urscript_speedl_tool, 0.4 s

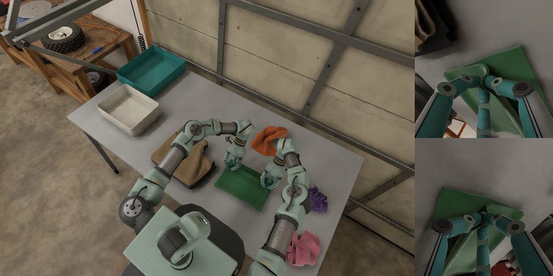R 293 1097 453, -24 89 -40, -46 -46 -76, 5, tips 0 -13 146, 7 2 148, -11 4 148. L 119 1097 560, -24 89 -40, 46 46 76, 7, tips 0 11 146, 10 -7 147, -11 -6 146. Base. Camera 1959, 0 83 56, 100 0 0

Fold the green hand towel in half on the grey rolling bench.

speedl(in_tool([0.002, -0.023, 0.005, 0.04, 0.01, 0.01]), a=5) # right
rq_move(254) # right
set_thumb([0.000, 0.000, 0.000]) # right
set_index([0.000, 0.000, 0.000]) # right
set_middle([0.000, 0.000, 0.000]) # right
speedl(in_tool([0.000, 0.024, 0.007, -0.05, 0.01, -0.01]), a=5) # left
rq_move(255) # left
set_thumb([0.000, 0.000, 0.000]) # left
set_index([0.000, 0.000, 0.000]) # left
set_middle([0.000, 0.000, 0.000]) # left
set_base([0.000, 0.000, 0.000])
